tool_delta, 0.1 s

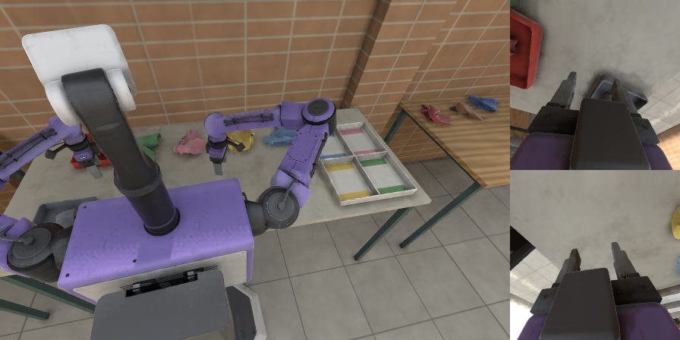R -115 713 628, 0 100 -1, 14 1 99, 60. L -594 712 600, 0 100 -1, 47 -1 -88, 67. Base. Camera 1667, 2 76 65, 100 -3 0

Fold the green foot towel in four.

R500500500500500500500 L522488501501501477499 B500500500
